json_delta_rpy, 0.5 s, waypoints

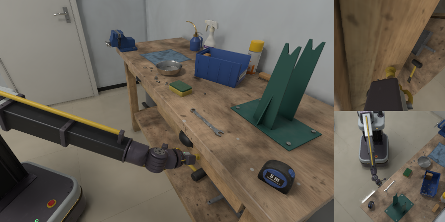R 969 240 745, 66 65 -38, 12 -59 -80, 40. Camera 1000 -251 1302, -26 77 -58, 95 32 1

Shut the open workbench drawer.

{"arm": {"position": {"x": 16.1, "y": 16.6, "z": -0.6}, "rotation": {"roll": 0.0, "pitch": 0.1, "yaw": 0.1}}}
